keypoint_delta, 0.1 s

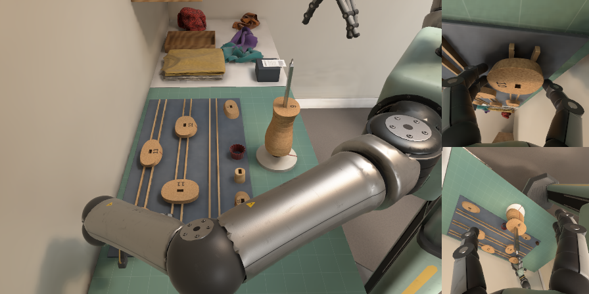R 309 320 884, 1 100 -1, 65 -1 -76, 126, tips 0 -76 145, 23 74 147, 0 74 147, -23 103 129. L -244 738 483, 2 83 55, -100 4 -2, 94, tips 0 57 145, 23 -54 147, 0 -55 146, -23 -102 129. Base. Camera 1575, 0 67 74, 100 0 0

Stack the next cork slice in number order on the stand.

R500500500t500500500i500499500m500500500r500499500 L500500500517499500482500499t500491500i500508500m500508500r500500501 B500500500
